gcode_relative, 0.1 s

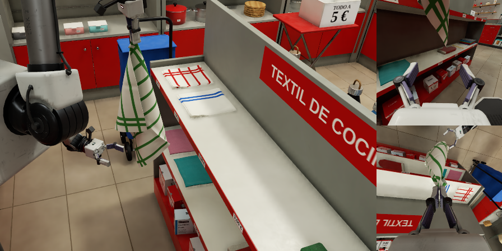R 504 -175 1266, 14 0 -99, 50 87 7, 2. L 499 -52 734, 0 -100 0, -100 0 0, 90. Camera -372 -755 1686, 74 33 -59, 43 -90 3

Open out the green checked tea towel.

T1 G91 G1 X0.0 Y0.0 Z0.0 A0.0 B0.0 C0.0 S0.9
